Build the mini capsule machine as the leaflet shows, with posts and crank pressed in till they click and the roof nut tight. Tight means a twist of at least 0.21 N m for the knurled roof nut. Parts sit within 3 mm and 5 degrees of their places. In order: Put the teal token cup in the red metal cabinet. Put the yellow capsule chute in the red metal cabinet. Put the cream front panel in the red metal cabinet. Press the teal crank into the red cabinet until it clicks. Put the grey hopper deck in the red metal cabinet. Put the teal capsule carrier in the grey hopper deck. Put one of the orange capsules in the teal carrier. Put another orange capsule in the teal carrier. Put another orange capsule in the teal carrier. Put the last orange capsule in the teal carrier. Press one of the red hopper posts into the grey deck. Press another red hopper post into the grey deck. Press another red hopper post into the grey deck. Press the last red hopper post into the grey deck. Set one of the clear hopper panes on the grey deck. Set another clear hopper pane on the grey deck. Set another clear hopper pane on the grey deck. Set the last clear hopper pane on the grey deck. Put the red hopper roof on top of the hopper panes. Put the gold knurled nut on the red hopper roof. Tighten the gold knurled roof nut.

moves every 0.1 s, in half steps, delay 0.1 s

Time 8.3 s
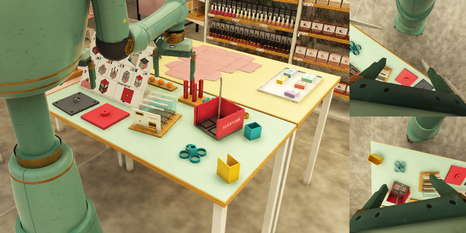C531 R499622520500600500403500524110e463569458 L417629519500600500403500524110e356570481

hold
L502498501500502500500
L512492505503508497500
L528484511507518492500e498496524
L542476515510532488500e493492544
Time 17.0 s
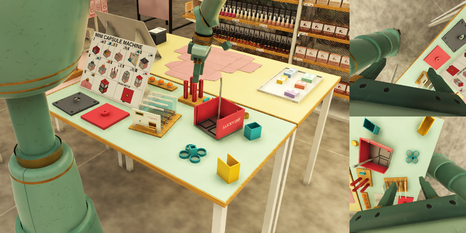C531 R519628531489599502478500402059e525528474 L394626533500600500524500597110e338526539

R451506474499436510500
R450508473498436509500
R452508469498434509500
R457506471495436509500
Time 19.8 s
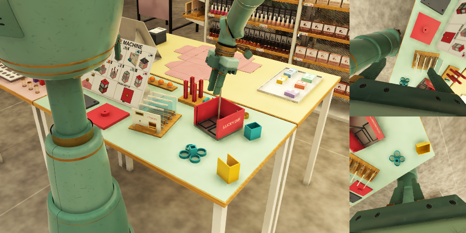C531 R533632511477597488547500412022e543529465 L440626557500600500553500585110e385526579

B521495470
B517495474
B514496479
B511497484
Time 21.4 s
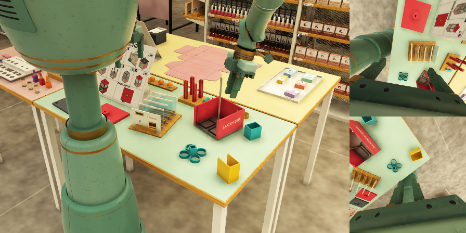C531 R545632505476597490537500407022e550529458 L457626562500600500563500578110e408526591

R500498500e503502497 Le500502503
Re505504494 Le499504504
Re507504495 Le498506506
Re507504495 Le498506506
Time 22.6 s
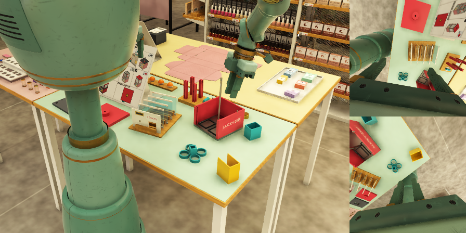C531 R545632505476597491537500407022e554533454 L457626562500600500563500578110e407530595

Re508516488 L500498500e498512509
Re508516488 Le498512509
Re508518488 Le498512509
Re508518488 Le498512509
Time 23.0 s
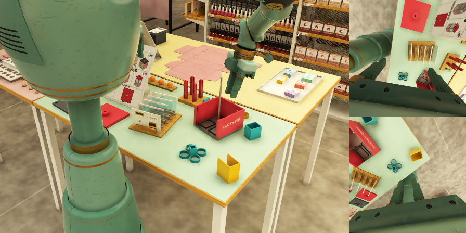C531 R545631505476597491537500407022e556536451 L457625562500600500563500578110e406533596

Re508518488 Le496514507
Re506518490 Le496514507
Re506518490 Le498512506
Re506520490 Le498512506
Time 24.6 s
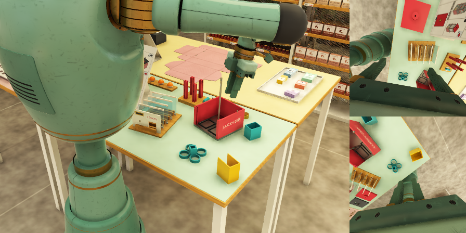C531 R545631505476597491537500407022e560554442 L457625562500600500563500578110e403543601

Re502518494 Le499510502
Re502520494 L498500499e499510502
Re502522494 Le497510500
Re502524494 Le496512502
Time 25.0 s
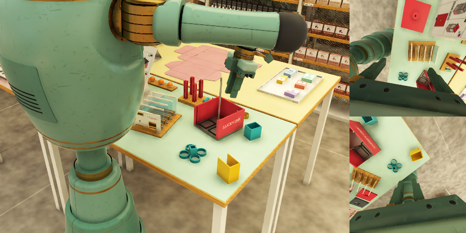C531 R545631505476597491537500407022e561558441 L457625562500600500563500578110e402545602

Re504522495 Le497512500
Re504524495 Le497512500
Re502528494 Le497514500
Re503526497 Le497512500
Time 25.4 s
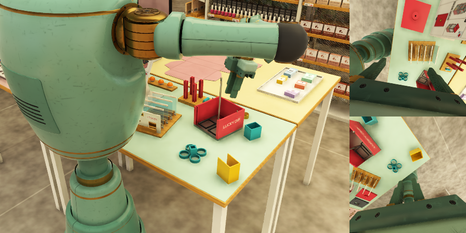C531 R545631505476597491537500407022e561563439 L457625562500600500563500578110e401548602

Re503522497 Le497510500
R498502499e501520498 L498502499e497510500
Re501516498 Le497508500
Re503514500 Le497506500
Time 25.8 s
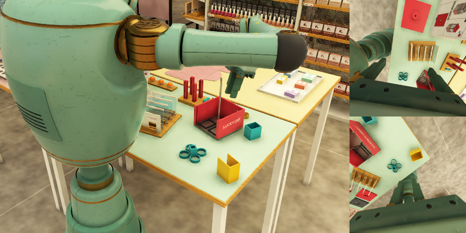C531 R545631505476597491537500407022e562568438 L457625562500600500563500578110e401550602

hold
Re500512500 Le497506500
hold
Re500510500 L500502500e500506500
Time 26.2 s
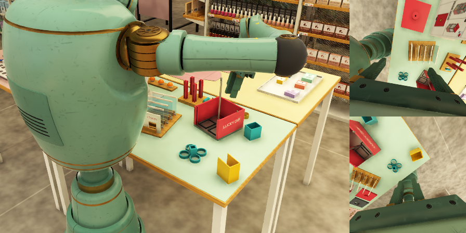C531 R545632505476597491537500407022e562571438 L457626562500600500563500578110e400551602

R500500500 Le500504500
hold
hold
hold
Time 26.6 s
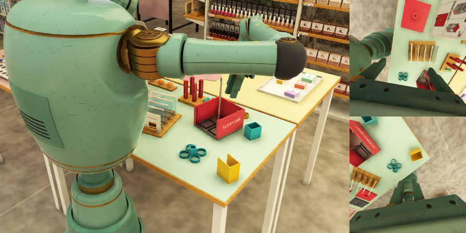C531 R545631505476597491537500407022e562573438 L457626562500600500563500578110e400552602

hold
R503504503500492500500
R506508508500480500500
R511518515500464500500
R517526520500448500500
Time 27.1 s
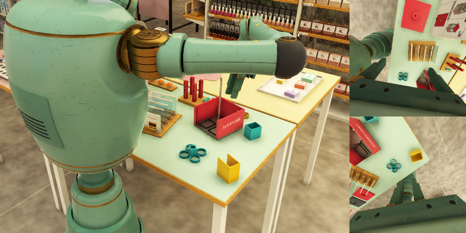C531 R546632506476597489543500410022e563572440 L457626562500600500563500578110e400552602

R521532521500438500500
R523532522500434500500
R524532524501434498500
R526532525501434498500
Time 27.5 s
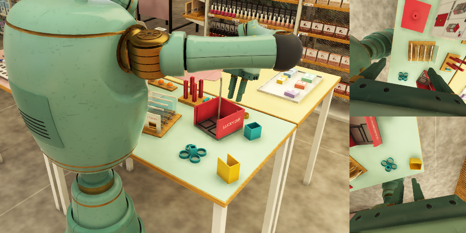C531 R550639510483596479578500437022e564572451 L457626562500600500563500578110e400552602

R526534525501434498500
R525534527500434500500
R525532527500434500500
R525532527503434500500
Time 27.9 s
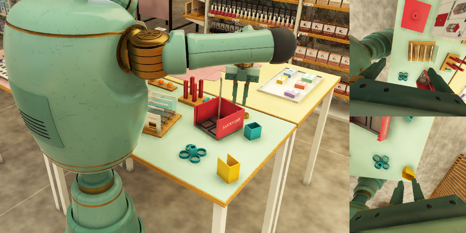C531 R556646516495596474598500482022e563572461 L457626562500600500563500578110e400552602

R526534528503434500500
R526534528501434498500
R528532529501434498500
R526532531500434500500
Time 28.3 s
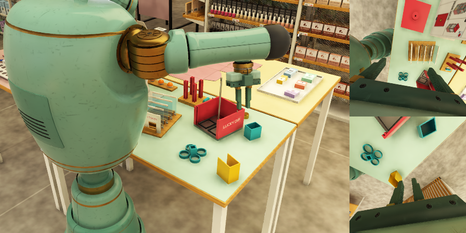C531 R561654522508597475595501532022e562574469 L457626562500600500563500578110e400552602

R525532529500434500500
R525532529503434500500
R525532529503434500500
R524532531501434498500
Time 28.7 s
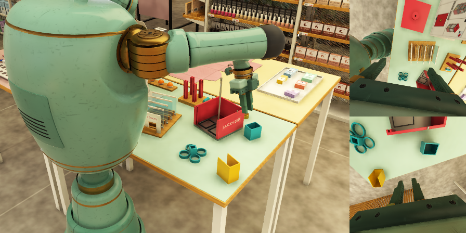C531 R567661529518597482568501574022e561576474 L457626562500600500563500578110e400552602

R522532530500436500500
R522532530502436501500
R522532530503434500500
R522534530501434498500
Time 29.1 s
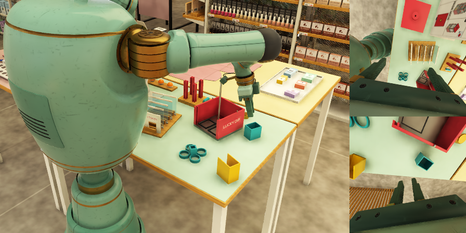C531 R572669536524597493525501597022e560579477 L457626562500600500563500578110e400552602

R521532531500434500500
R521534531502436501500
R518536528503444500500
R516538524501454498500
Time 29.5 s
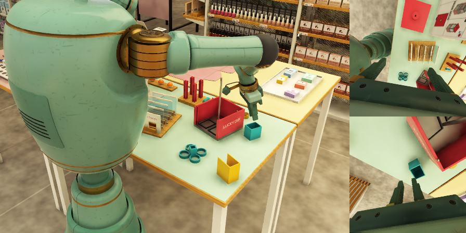C531 R577676542524597506475501597022e559584479 L457626562500600500563500578110e400552602

R513532516501474498500
R509524508502490501500
R505514504
R502508501
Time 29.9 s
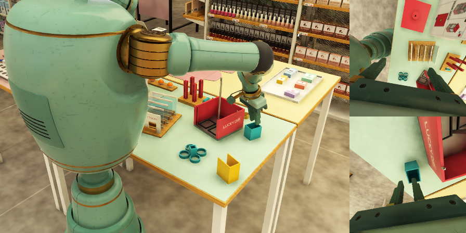C531 R580683546523597511454500589022e557590481 L457626562500600500563500578110e400552602

hold
R498500499
hold
hold
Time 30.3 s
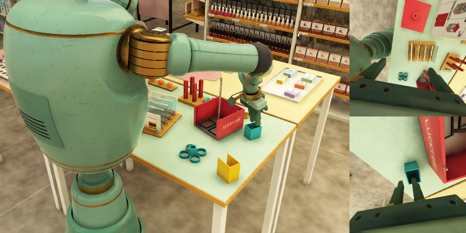C531 R580685546522597512454500589022e556591481 L457626562500600500563500578110e400552602

hold
R503512500
R506526500
R507538501501500498500
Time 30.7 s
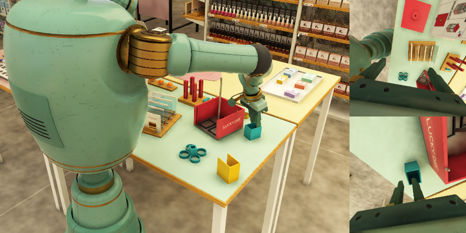C531 R581686546522597512454500589022e556591482 L457626562500600500563500578110e400552602

R509540502
R506536502
R503524503
R503512500
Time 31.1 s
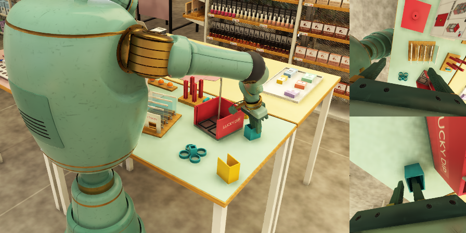C531 R582695547523597512454500589022e553598484 L457626562500600500563500578110e400552602

hold
hold
R500498500498500499478
hold
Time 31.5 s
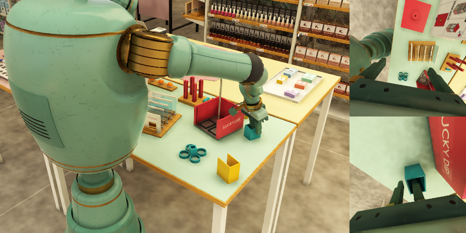C531 R583696547523597512454500589022e552599485 L457626562500600500563500578110e400552602

R500498500500500500500
hold
hold
R500488500
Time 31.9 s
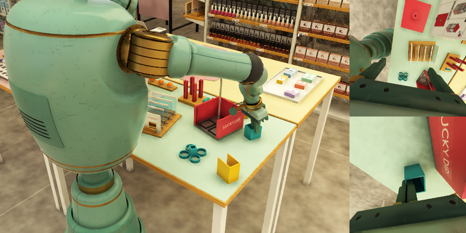C531 R583695547523597512454500589002e552599485 L457626562500600500563500578110e400552602

R500476500
R498470499
R498472499
R500482500
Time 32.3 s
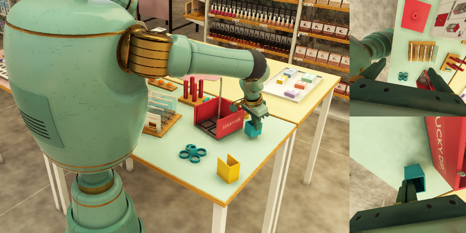C531 R583691547523597512454500589002e554596484 L457626562500600500563500578110e400552602

hold
hold
R494482500
R487464500500498500500
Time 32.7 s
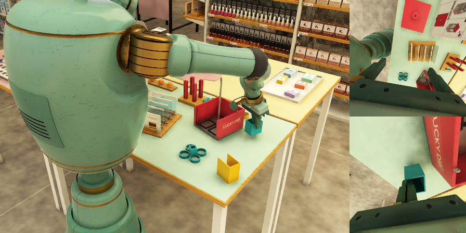C531 R583689547523597512454500589002e554595484 L457626562500600500563500578110e400552602

R477438499
R467418498500496500500
R459406502
R452406501499496502500
